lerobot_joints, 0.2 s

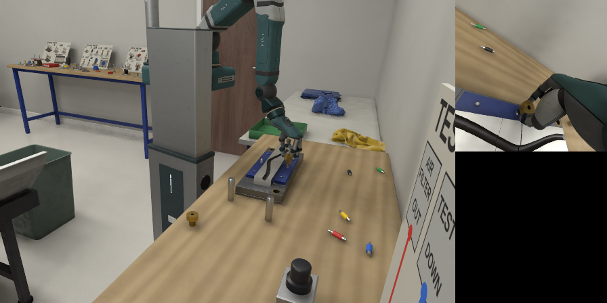R joints 101 49 130 -36 0, -10 -434 87, 0 0 -100, -20 -98 0, 15, tips 15 26 124, 15 66 125, 7 45 63. Torso joints 850. Base. Camera -973 -834 490, 77 53 -36, 58 -82 4
{"j1.pos": 101.2, "j2.pos": 48.8, "j3.pos": 130.0, "j4.pos": -35.8, "j5.pos": 0.2, "grip.pos": 15, "thumb_x.pos": 15.1, "thumb_y.pos": 25.7, "thumb_z.pos": 124.0, "index_x.pos": 15.3, "index_y.pos": 66.1, "index_z.pos": 125.1, "middle_x.pos": 6.5, "middle_y.pos": 44.6, "middle_z.pos": 62.9, "t1.pos": 849.6, "forward.pos": 0.0, "left.pos": 0.0, "turn_left.pos": 0.0}

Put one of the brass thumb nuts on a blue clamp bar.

{"j1.pos": 101.2, "j2.pos": 49.0, "j3.pos": 129.8, "j4.pos": -35.9, "j5.pos": 0.2, "grip.pos": 0, "thumb_x.pos": 16.1, "thumb_y.pos": 39.9, "thumb_z.pos": 120.2, "index_x.pos": 17.4, "index_y.pos": 51.2, "index_z.pos": 120.9, "middle_x.pos": 6.6, "middle_y.pos": 44.7, "middle_z.pos": 62.8, "t1.pos": 849.7, "forward.pos": 0.1, "left.pos": 0.0, "turn_left.pos": 0.0}
